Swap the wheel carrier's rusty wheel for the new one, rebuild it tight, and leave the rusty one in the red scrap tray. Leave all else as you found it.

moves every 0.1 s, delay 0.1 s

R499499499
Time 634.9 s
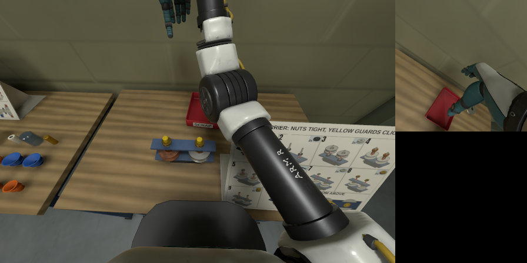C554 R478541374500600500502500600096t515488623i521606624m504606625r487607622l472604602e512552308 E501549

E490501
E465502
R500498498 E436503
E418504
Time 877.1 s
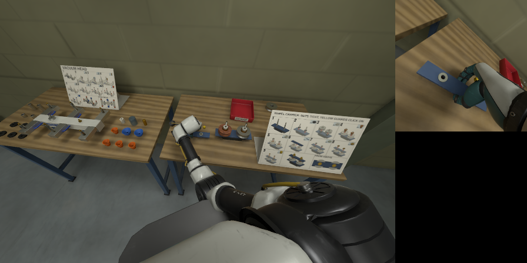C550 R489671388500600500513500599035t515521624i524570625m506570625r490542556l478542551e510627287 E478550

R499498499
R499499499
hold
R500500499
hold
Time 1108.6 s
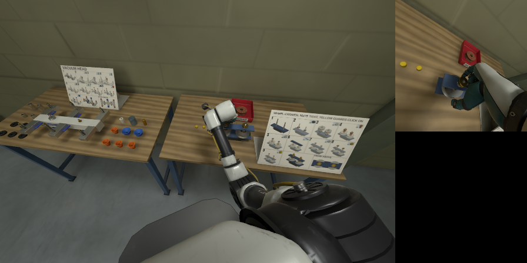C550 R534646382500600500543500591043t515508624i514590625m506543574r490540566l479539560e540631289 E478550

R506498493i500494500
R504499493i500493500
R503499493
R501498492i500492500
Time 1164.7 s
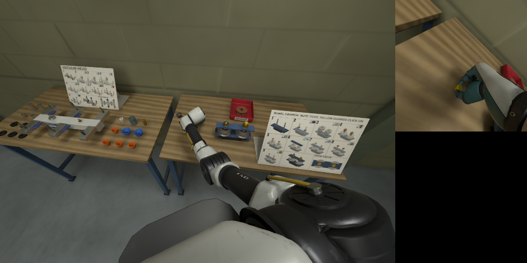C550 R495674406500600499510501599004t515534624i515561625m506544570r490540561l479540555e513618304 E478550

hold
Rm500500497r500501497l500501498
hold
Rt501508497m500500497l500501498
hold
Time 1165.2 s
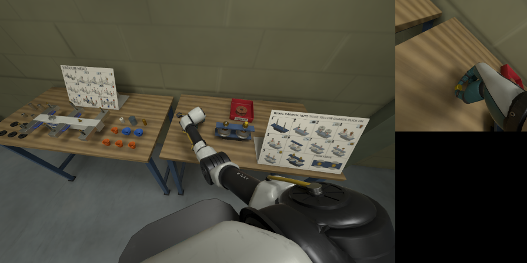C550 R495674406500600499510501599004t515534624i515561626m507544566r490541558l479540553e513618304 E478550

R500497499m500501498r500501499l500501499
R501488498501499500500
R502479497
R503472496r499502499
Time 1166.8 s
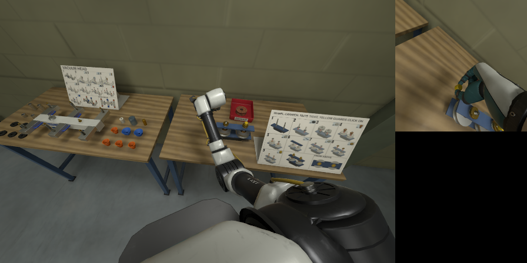C550 R516639396500600501509499600004t515534624i515561626m507545563r490543556l478542551e528624300 E478550

R530493486
R528497487
R526499488
R524501488
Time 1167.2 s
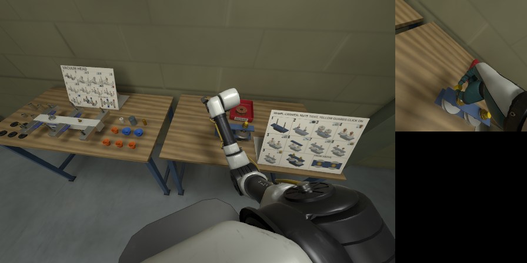C550 R529637391500600501509499600004t515534624i515561626m507545563r490543556l478542551e542627298 E478550

R521502490
R512501494
R504499497i502491497
hold
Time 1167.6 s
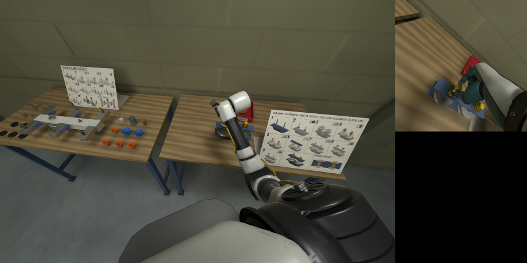C550 R537638387500600500509500600004t515534624i515561626m507545563r490543556l478542551e554627294 E478550

hold
hold
hold
hold
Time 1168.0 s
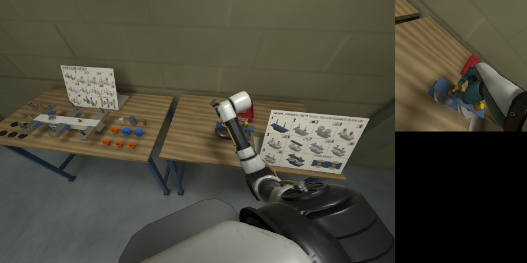C550 R538638387500600500509500600004t515534624i516560625m507545563r490543556l478542551e554627294 E478550

R500499499t501512497i501487496r500500501
R500500498t502515496i502485495
R499501498
R499501498t502515495
Ri502484494r500500499
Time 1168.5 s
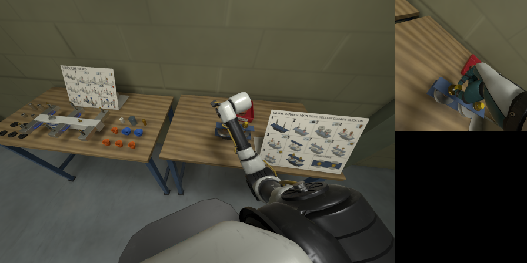C550 R538638387500600500509500600004t515534624i516560625m507545563r490543556l478542551e554627294 E478550

R500500498
R500500499
R499500499
R499500499
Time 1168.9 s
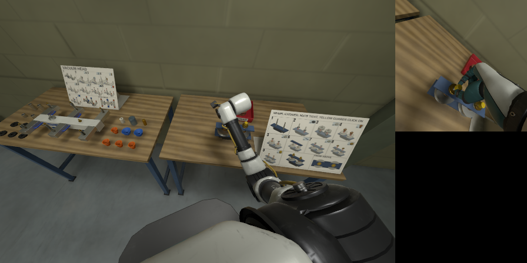C550 R538639387500600500509500600004t516534624i516560625m507545563r490543556l478542551e555627293 E478550

R499501499
hold
R500501499
R500501499
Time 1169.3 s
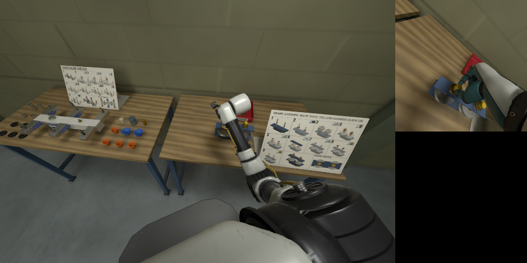C550 R538640387500600500509500600004t516534624i516560625m507545563r490543556l478542551e555627293 E478550

R500501499
R499500499
R499501499
hold
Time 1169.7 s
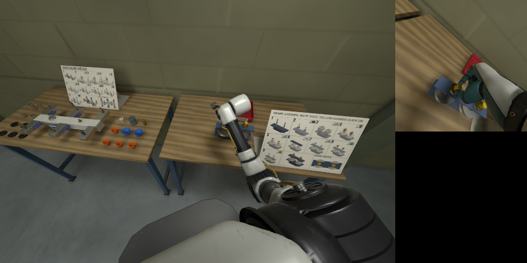C550 R538641387500600500509500600004t516534624i516560625m507545563r490543556l478542551e555627293 E478550

R500500499
R500500499t500515495
R500501499
R499501499
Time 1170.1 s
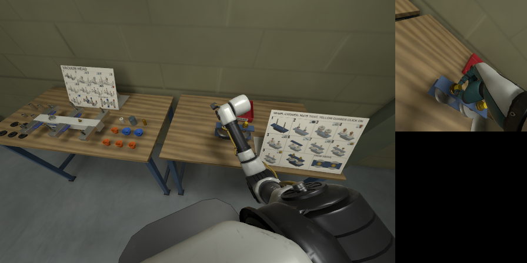C550 R538641387500600500509500600004t516534624i516560625m507545563r490543556l478542551e555628292 E478550

R499501499
R499502499
R500502499
R500503499
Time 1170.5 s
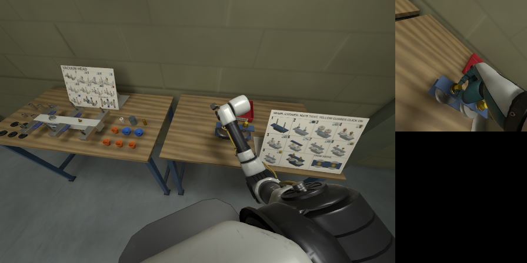C550 R538642387500600501509499600004t516534624i516560625m507545563r490543556l478542551e555628292 E478550

hold
R500504499
R500505499t499515495
hold
R500504499499500500500
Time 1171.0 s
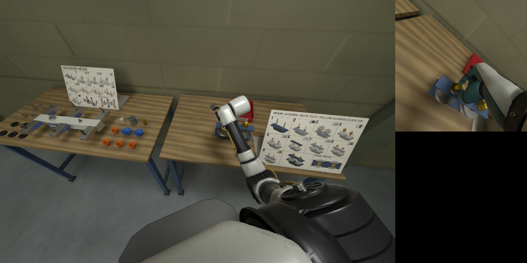C550 R538642387500600501509499600004t516534624i516560625m507545563r490543556l478542551e555628292 E478550

hold
R500504499
hold
Rt499514495i502487495
R500503499t499513496i502488496
R500502498t499512496i502489496
R500501498i502490497
R500501498t499511497
R500499498t498510497
Ri501490497
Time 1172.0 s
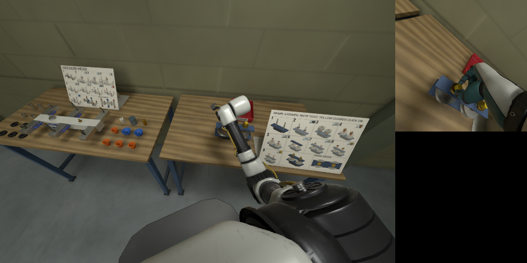C550 R538642387500600501509500600004t516534624i516560625m507545563r490543556l478542551e555628292 E478550

R499498499
hold
R500498498
hold
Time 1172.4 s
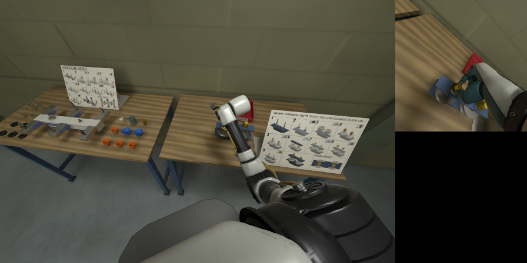C550 R538642387500600500509500600004t515534624i516560625m507545563r490543556l478542551e555628292 E478550

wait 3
R500497499
hold
R499496499
hold
hold
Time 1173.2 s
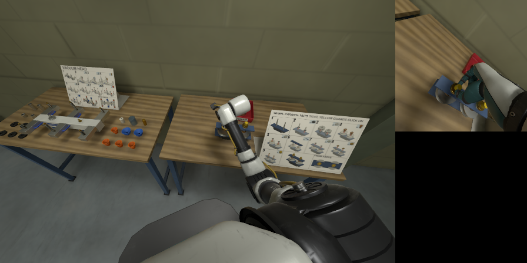C550 R538642387500600500509500600004t515534624i516560625m507545563r490543556l478542551e555628292 E478550

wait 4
Rt500505499i501495499
Rt500501500i500501500
Rt500498500i500502500
R499498499t500496500i500504500
Rt500489500i500510500m500500502r500499502l500499501
Rt500478500i499521500m500498506r500497503l501497503
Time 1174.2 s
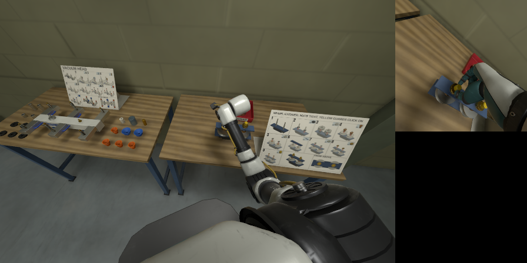C550 R538641387500600500509500600008t515531624i516563625m507545563r490543556l478542551e554628293 E478550

Rt500470500i499530500m500499506r500499505l501498505
Rt500467498i500533498m500500506r500499503
Rm500500506r500500502l500500502
Rr500500502l500501503
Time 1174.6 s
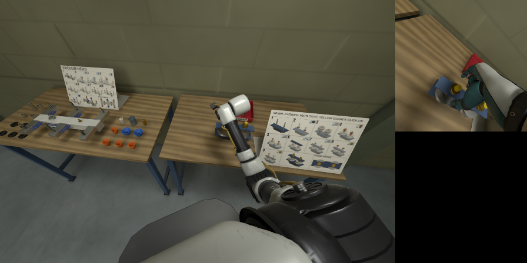C550 R537641387500600500509500600055t515500625i515596626m507544569r490541561l479539555e554628293 E478550

Rr500500502
Rr500500502l500500503
Rr500500502
Rr500500502
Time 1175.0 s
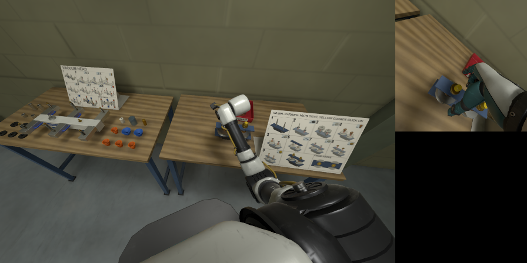C550 R537641387500600500509500600072t515488623i515606624m507544574r490541564l478539559e554628293 E478550

Rr500500502
hold
Rr500499501
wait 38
R499487499
R498476499
